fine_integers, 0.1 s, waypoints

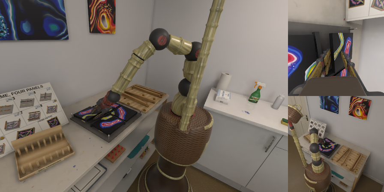R 575 318 915, 65 -1 -76, 76 -1 65, 40. Base. Camera -106 883 1515, 41 -79 -45, -86 -51 10
57500,31785,91456,18215,17995,6634,3963,0,0,0

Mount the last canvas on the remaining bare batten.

56384,31708,92956,18222,18004,6643,3963,10,-43,1
